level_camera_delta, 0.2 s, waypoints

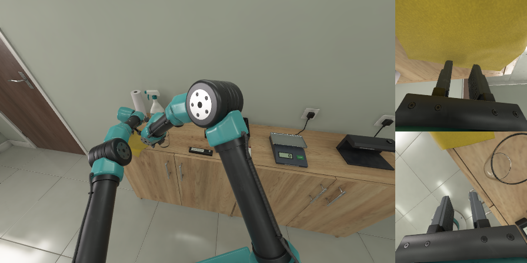R -239 584 593, -32 91 26, 62 0 78, 30. L -471 668 769, -26 94 20, -62 -1 -78, 30. Camera 711, 0 65 76, 100 0 0

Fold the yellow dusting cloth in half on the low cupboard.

R501500501500500501500 L500500500
